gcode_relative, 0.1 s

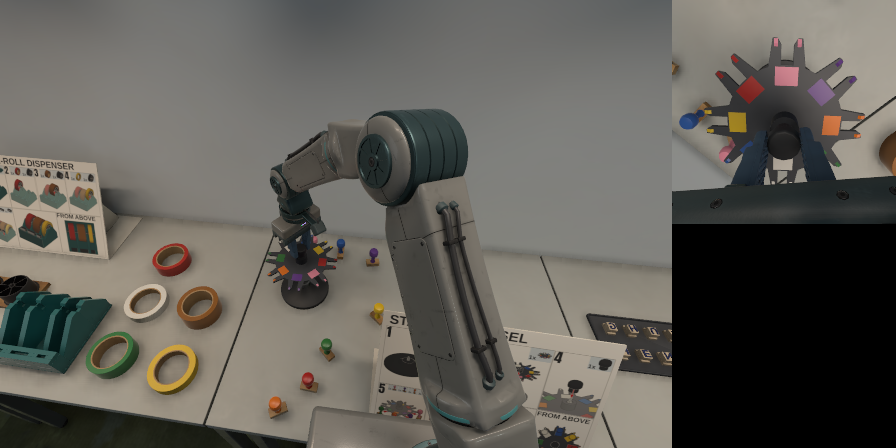R 521 313 183, 0 0 -100, -78 62 0, 30. Base. Camera 4 159 813, 70 8 -71, 12 -99 0

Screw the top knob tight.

G91 G1 X-0.1 Y0.0 Z0.0 A0.0 B-0.4 C-11.7 S0.0
